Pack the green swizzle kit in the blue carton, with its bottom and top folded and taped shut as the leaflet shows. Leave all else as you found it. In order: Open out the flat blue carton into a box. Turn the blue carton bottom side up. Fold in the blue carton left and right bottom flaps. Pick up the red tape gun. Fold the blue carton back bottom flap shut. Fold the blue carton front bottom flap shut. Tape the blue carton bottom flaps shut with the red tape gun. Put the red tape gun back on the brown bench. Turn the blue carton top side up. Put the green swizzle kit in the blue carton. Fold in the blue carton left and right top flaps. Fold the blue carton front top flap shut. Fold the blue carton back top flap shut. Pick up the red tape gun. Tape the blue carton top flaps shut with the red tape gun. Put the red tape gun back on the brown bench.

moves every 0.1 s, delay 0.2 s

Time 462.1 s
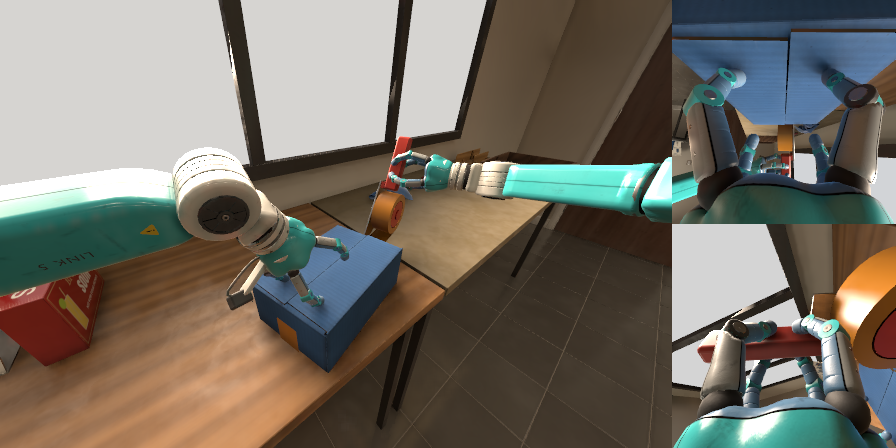C531 R540542389417506555451537421026t500480622i521500622m500520622r479500622e605517294 L492564325535582545409541497100t500557623i558500623m500444623r444500623e414519258 E484530

R498494497t501525485i461501467m502459463r538501471 Li510500499
R498491497t501525485i460501466m502459463r538501470
R498488498t501525485i460501466m502459463r538501470
R498487498t501525485i460501466m502459463r538501470
R498486498t501525485i460501466m502459463r538501470
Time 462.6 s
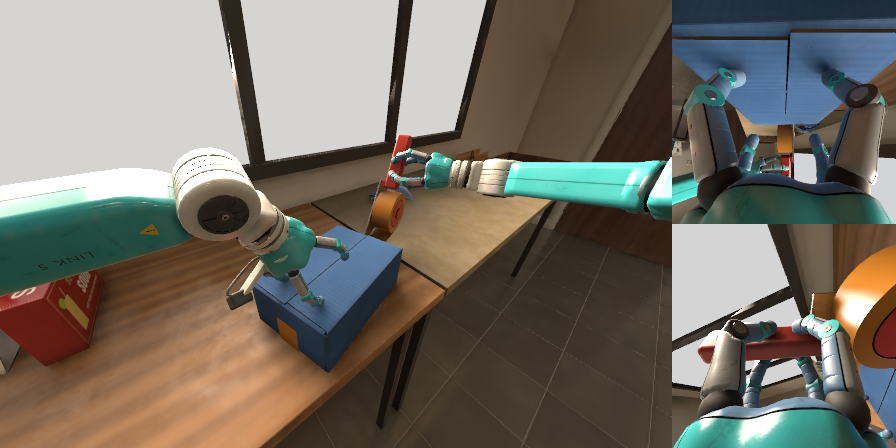C531 R540541389416506555451537421026t500480622i521500622m500520622r479500622e606516293 L492565325535582545409541498100t500557623i558500623m500444623r444500623e414519258 E484530

R498486498t501525485i460501466m502459463r538501470 Li509500499
R499485498t501525485i460501466m502459463r538501470 Lt500503500
R499486498t501525485i460501466m502459463r538501470
R499487498t501525485i460501466m502459463r538501470
R498488498t501525485i460501466m502459463r538501470
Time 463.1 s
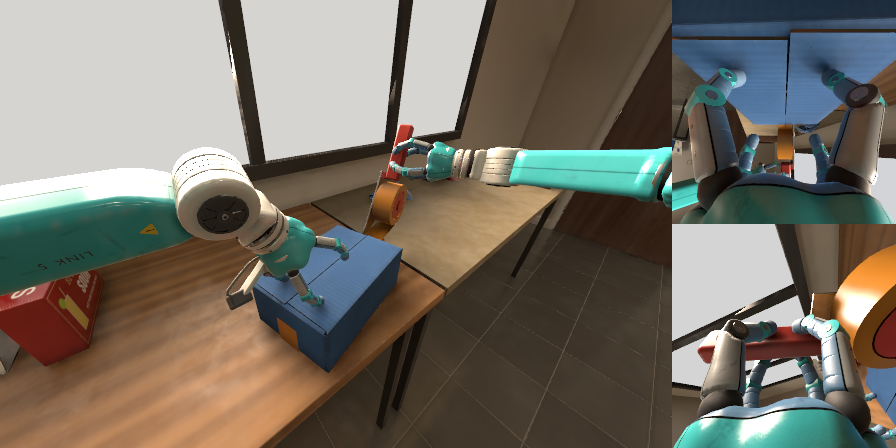C531 R540534389416507554451537421026t500480622i521500622m500520622r479500622e609513294 L492564325536582545409541498100t500557623i558500623m500444623r444500623e414519258 E484530

R498491498t501525485i460501466m502459463r538501470 Li508500499
Rt501525485i460501466m502459463r538501470
Rt501525485i460501466m502459463r538501470 Lt500503500
Rt501525485i460501466m502459463r538501470
Rt501525485i460501466m502459463r538501470
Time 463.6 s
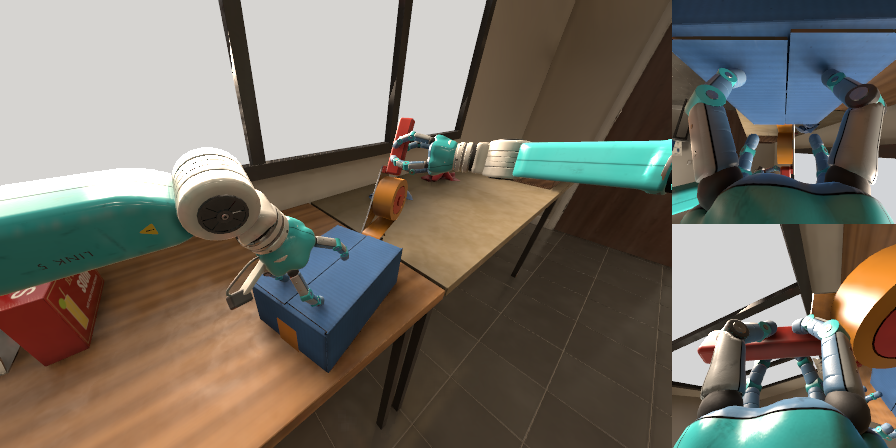C531 R540531389416507555451537421026t500480622i521500622m500520622r479500622e610512294 L492564325536582545409541498100t500557623i558500623m500444623r444500623e414519258 E484530

R498493498t501525485i460501466m502459463r538501470 Li507500499
R497488497499500501500t501525485i460501466m502460463r538501470
R494484494501500499500t501525485i460501466m502460463r538501470
R492483491503500498500t501525485i460501466m502460463r538501470
R491483488505500497500t501525485i460501466m502460463r538501470
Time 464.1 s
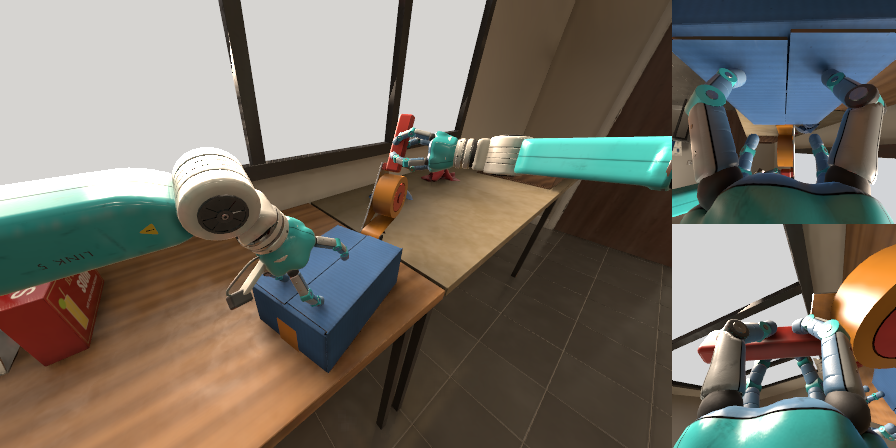C531 R539529388417507555451538421026t500480622i521500622m500520622r479500622e611511294 L492564325535582545409541498100t500557623i558500623m500444623r444500623e414519258 E484530

R491486486505500496500t501525485i460501466m502460463r538501470 Lt500502500i506500499
R494491490503500498500i460501466m502460463r538501470
Ri460501466m502460463r538501470
Ri460501466m502460463r538501470
Ri460501466m502460463r538501470
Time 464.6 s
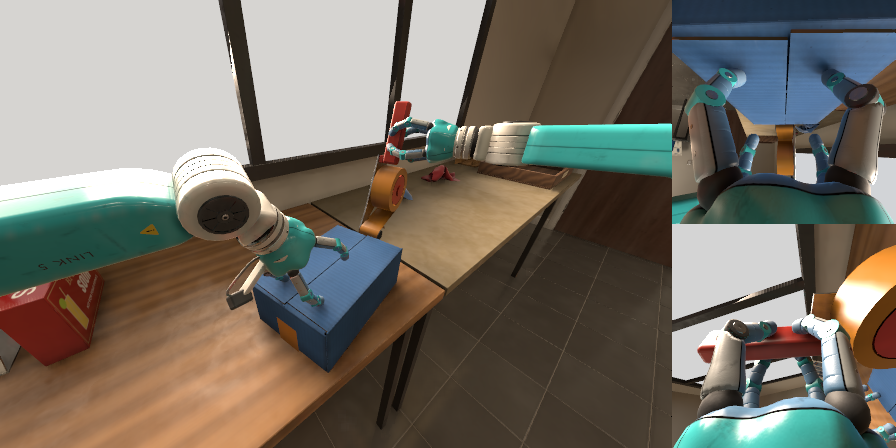C531 R535523383417507556454547425026t500480622i521500622m500520622r480500622e616508292 L492564325535582545409541498100t500557623i558500623m500444623r444500623e414519258 E484530

Ri460501466m502460463r538501470
R504499503498500501500i460501466m502460463r538501470 Li505500499
R508501508497500502500i460501466m502460463r538501470
R511505513496500503500i460501466m502460463r537501470
R512508515496500504500i460501466m503460463r537501470
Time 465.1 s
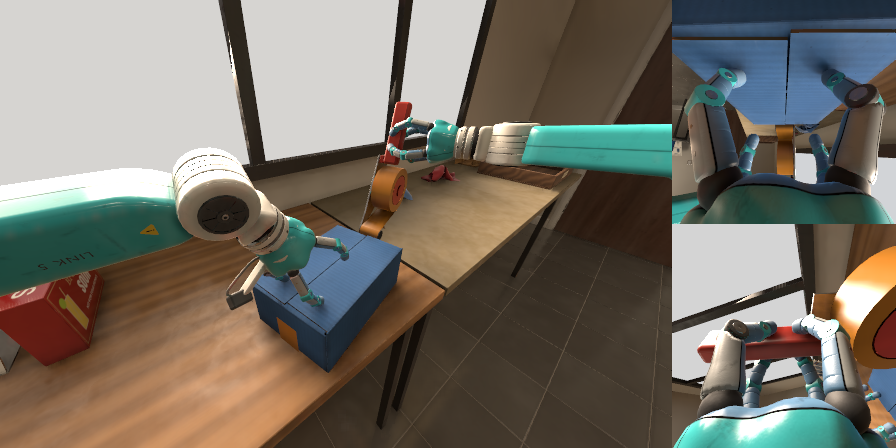C531 R536524384417507555454546424026t500480622i521500622m500520622r480500622e615508292 L492564325535582545409541498100t500557623i558500623m500444623r444500623e414519258 E484530

R511512514496500503500i460501466m503460463r537501470
R509513511496500503500t501526485i460501466m503460464r537501471
R507514508496500503500t501526485i460501466m503460464r537501471 Li504500500
R506516506497500502500i460501466m503460463r537501470
R504514504498500501500i460501466m503460463r537501470 Lt500501500
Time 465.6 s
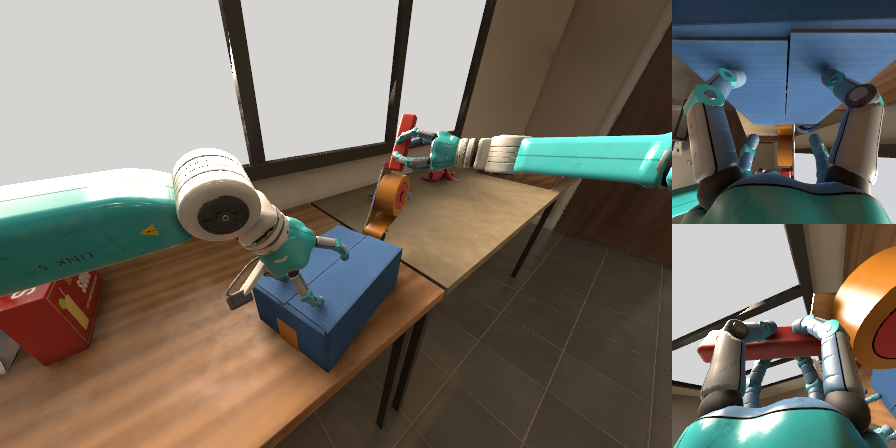C531 R542530391416506554451537421026t500480622i521500622m500520622r480500622e609510295 L492565325535582545409541498100t500557623i558500623m500444623r444500623e414519258 E484530

R501512501i460501466m503460463r537501470
R499508499i460501466m503460464r537501471
R499507498i460501466m503460464r537501471
Ri460501466m503460464r537501471
R499499499i460501466m503460464r537501471 Li503500500
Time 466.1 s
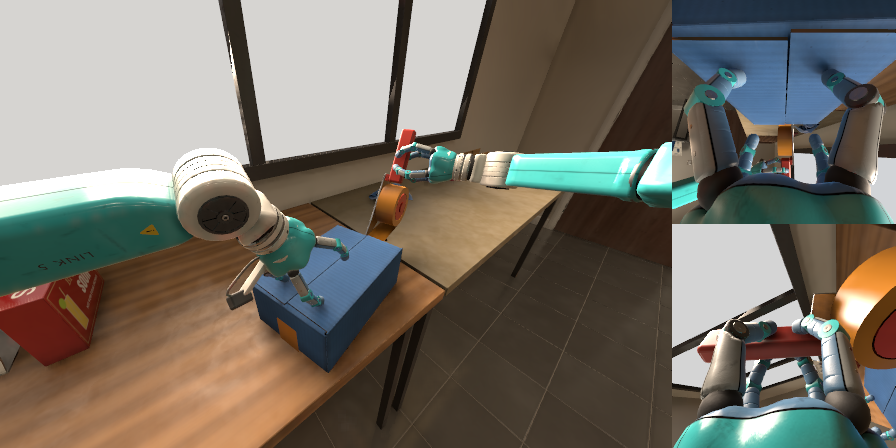C531 R543538393416507554451535420026t500480622i521500622m500520622r480500622e604513296 L492565325535582545409541498100t500557623i558500623m500444623r444500623e414519258 E484530

Ri460501466m503460464r537501471
Ri460501466m503460464r537501471
Ri460501466m503460464r537501471
Ri460501466m503460464r537501471
Ri460501466m503460464r537501471
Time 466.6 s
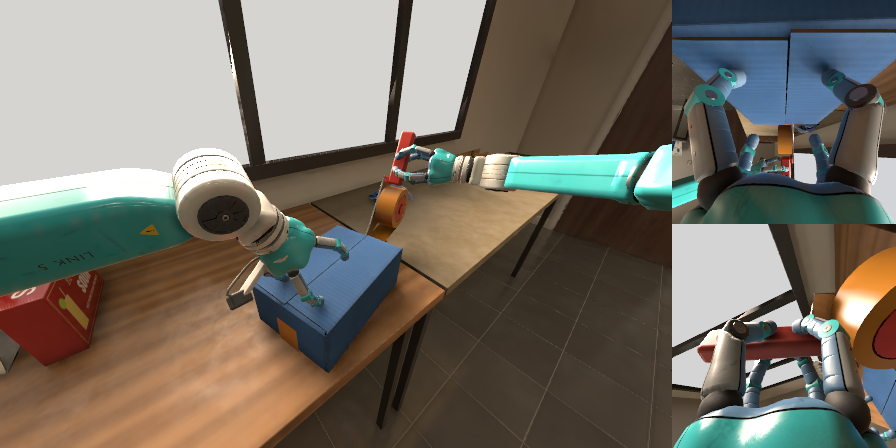C531 R543539393416507554451535420026t500480622i521500622m500520622r480500622e603514296 L492565325535582545409541498100t500557623i558500623m500444623r444500623e414519258 E484530

Ri460501466m503460464r537501471
Ri460501466m503460464r537501471
Rt501526484i460501466m503460464r537501470 Li502500501
Rt501526484i460501466m503460464r537501470
Ri460501466m503460464r537501471 Lt500500501
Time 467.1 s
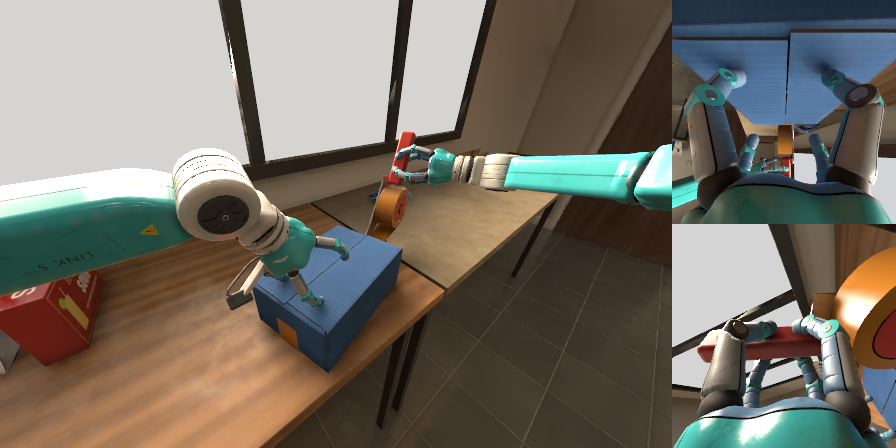C531 R543539393416507554451535420026t500480622i521500622m500520622r480500622e603514296 L492565325535582545409541498100t500557623i558500623m500444623r444500623e414519258 E484530

R499498498499500501500i460501466m503460464r537501471
R499499496500500502500i460501466m503460464r537501471
R499499495500501503500i460501466m503460464r537501471 Lt500500499i502500500
R497499495499500503500t501526484i460501466m503460464r537501471
R496498496498500502500t501526484i460501466m503460464r537501471
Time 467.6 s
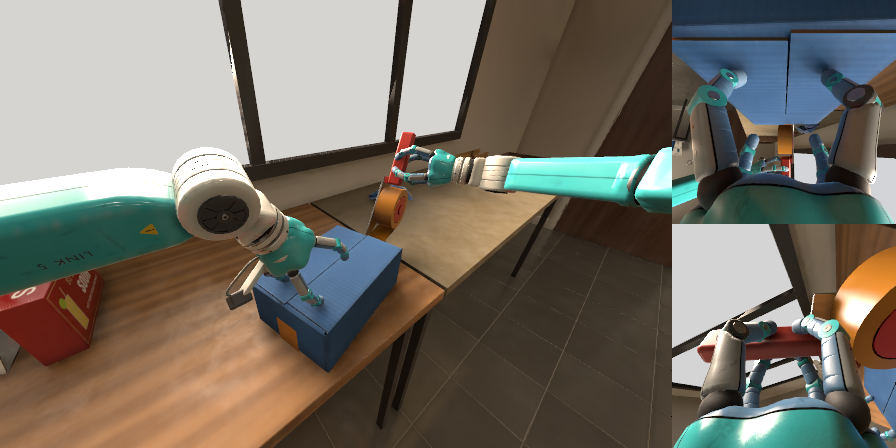C531 R542539392416505554450534420026t500480622i521500622m500520622r480500622e603515296 L492564325535582545409541498100t500557624i557500624m500444623r444500623e414519258 E484530

R496497497t501526484i460501466m503460464r537501471 Li502500499
R496496497t501526484i460501466m503460464r537501470
R495495495t501526484i460501466m503460464r537501470
R494494494t501526484i460501466m503460464r537501470 Lt500501501
R495494494t501526484i460501466m503460464r537501470
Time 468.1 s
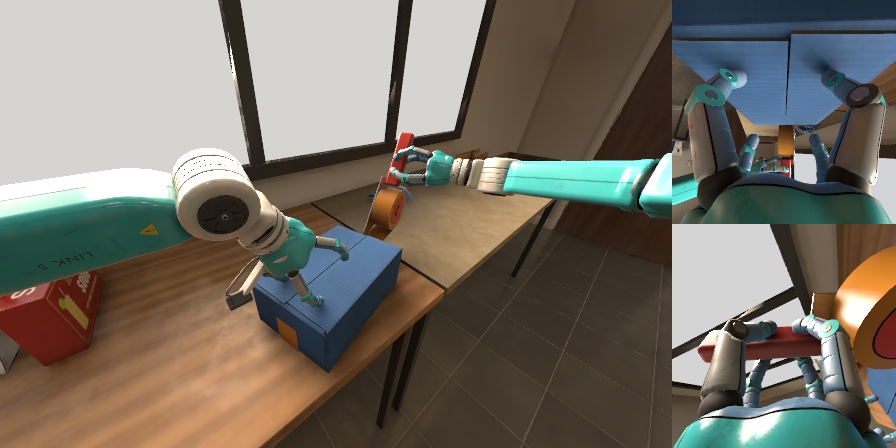C531 R541539390417504555449533420026t500480622i521500622m500520622r480500622e604516294 L492565325535582545409541498100t500557623i557500623m500444623r444500623e414519258 E484530

R496495495t501526485i460501466m503460465r537501471
Rt501525485i460501466m503460465r538501471
Rt501525485i460501466m503460465r538501471
Rt501525485i460501466m503460465r537501471 Li502500501
Rt501525485i460501466m503460465r537501471
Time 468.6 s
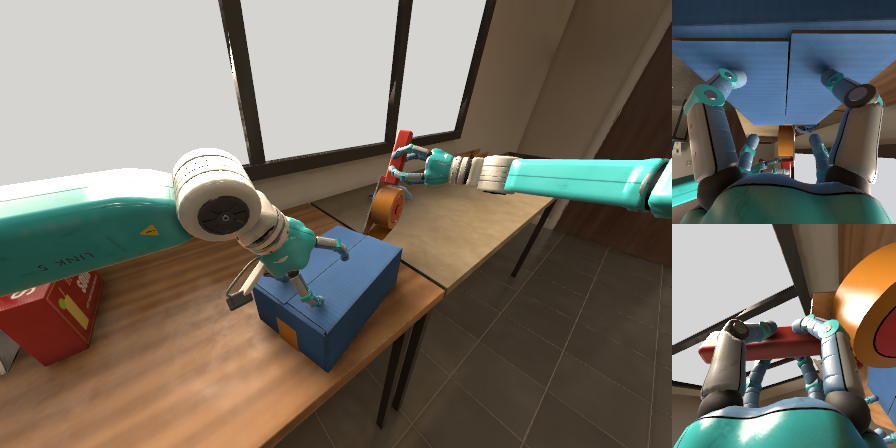C531 R540538389417505555449534421025t500481622i521500622m500519622r480500622e606516293 L492565325535582545409540497100t500557623i557500623m500444623r444500623e414519258 E484530

R498496497t501525485i460501466m503460465r537501471
R498494497t501525485i460501466m503460465r537501471
R498492497t501525485i460501466m503460465r537501471
R498490498t501525485i460501466m503460465r537501471
R497490498t501525485i460501466m503460465r537501471
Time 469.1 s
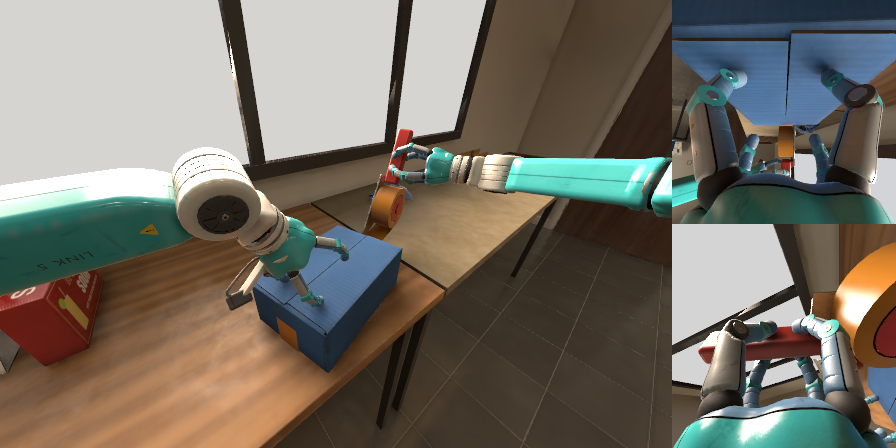C531 R540537389417505555449534421025t500481622i521500622m500519622r479500622e606516293 L492565324535582545409541498100t500557623i557500623m500444623r444500623e414519258 E484530

R497490498t501525484i460501466m503460465r537501470 Li502500500
R498490498t501525484i460501466m503460465r537501470
R498489498t501525484i460501466m503460465r537501470
R498490498t501525485i460501466m503460465r537501471
R498491498t501525485i460501466m503460465r537501471
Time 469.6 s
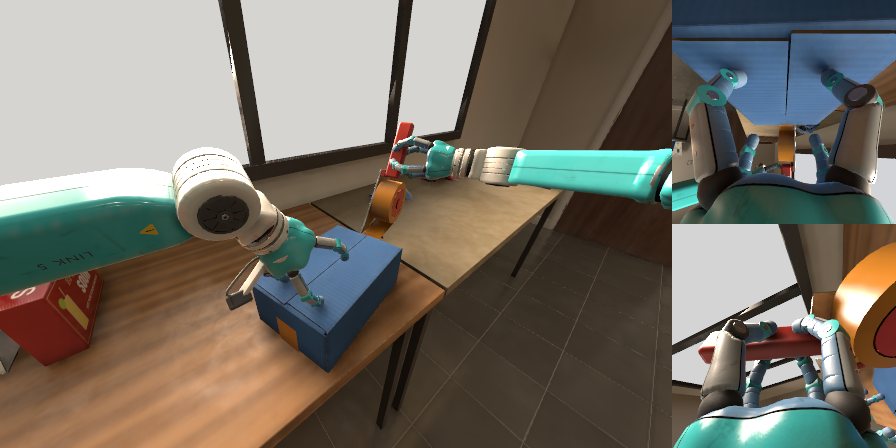C531 R539533389417505555449534421025t500481622i521500622m500519622r479500622e608514293 L492565324535582545409541498100t500557623i557500623m500444623r444500623e414519258 E484530

R498492498t501525484i460501466m503460465r537501470
Rt501525485i460501466m503460466r537501471 Lt500501500
Rt501525485i460501466m503460466r537501471
Rt501525485i460501466m503460466r537501471 Lt500501499
Rt501525485i460501466m503460466r537501471
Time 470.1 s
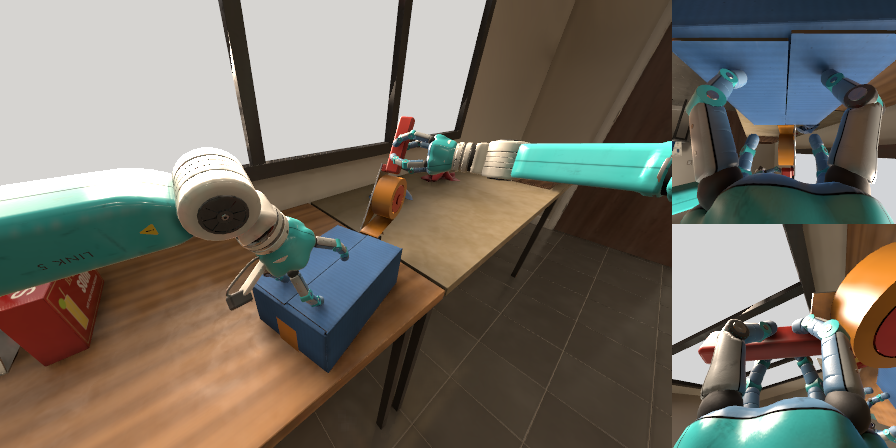C531 R539531389417504555449534421025t500481622i521500622m500519622r479500622e609512294 L492565325535582545409541498100t500557623i557500623m500444623r444500623e414519258 E484530

R498496497t501525485i460501466m503460466r537501471
R498491495t501525485i460501466m503460466r537501471 Li502500500
R498488493499499501500t501525485i460501466m503460466r537501471
R496487492500499500500t501525485i460501466m503460466r537501471
R494487491501500499500t501525485i460501466m503460466r537501471 Lt500501501
